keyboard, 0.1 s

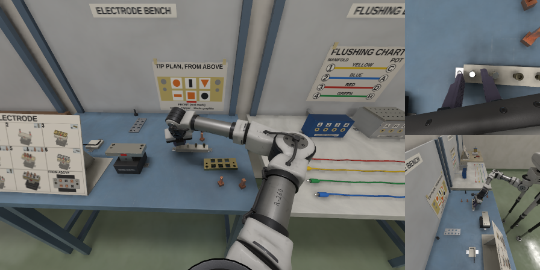R -111 493 552, -9 90 43, 98 0 22, 30. Base. Camera 544, 0 63 78, 100 0 0

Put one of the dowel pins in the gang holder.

> a1 f3 w2
